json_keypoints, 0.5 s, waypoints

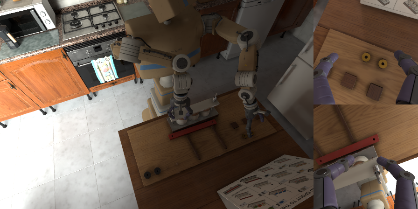R 458 -118 195, 12 -6 -99, -44 -90 0, 43, tips 0 -30 146, 0 29 146. L 618 262 88, 49 22 -85, 40 -92 0, 109, tips 0 64 146, 0 -62 147. Base. Camera 860 -330 963, -55 14 -82, 35 94 -7
{"right": {"points": [444.4, -111.4, 314.4, 472.1, -89.9, 195.5, 444.7, -146.2, 195.4], "thumb": [0.0, -30.0, 145.9], "index": [0.0, 29.2, 146.5]}, "left": {"points": [559.3, 235.5, 189.2, 643.7, 202.4, 87.5, 591.6, 320.7, 87.9], "thumb": [0.0, 63.5, 145.9], "index": [0.0, -62.3, 146.7]}, "base": [0.0, 0.0, 0.000]}

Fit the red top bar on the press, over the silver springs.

{"right": {"points": [469.3, -154.8, 275.3, 492.9, -131.8, 155.5, 438.6, -166.5, 155.4], "index": [0.0, 30.2, 146.5]}, "left": {"points": [559.1, 235.3, 189.2, 643.5, 202.3, 87.4, 591.4, 320.5, 87.9], "index": [0.0, -62.7, 146.6]}, "base": [0.0, 0.1, 0.000]}
